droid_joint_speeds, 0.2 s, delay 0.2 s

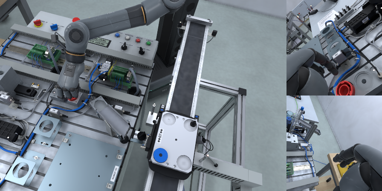R joints 95 45 -60 82 -111 88 -125, 606 3 1234, 0 0 -100, 100 0 0, 96, tips 17 -13 122, 29 106 124, 6 107 125, -18 107 121. L joints 37 37 -33 58 17 -64 70, 702 423 857, 0 0 -100, -70 -72 0, 35, tips 17 -11 124, 27 -81 125, 6 -44 75, -13 -40 67. Torso joints 713. Camera 710 878 1514, -31 -42 -85, -87 49 8

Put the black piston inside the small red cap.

[0.00, 0.00, 0.00, 0.00, 0.00, 0.00, 0.00, 0.00, 0.000, 0.000, 0.000, 0.000, 0.000, 0.000, 0.000, 0.000, 0.000, 0.000, 0.000, 0.000, 0.00, 0.05, 0.05, 0.12, 0.02, -0.11, -0.04, 0.69, 0.000, -0.008, 0.000, -0.002, 0.011, 0.000, 0.000, 0.000, 0.000, 0.000, 0.000, 0.000, 0.000]
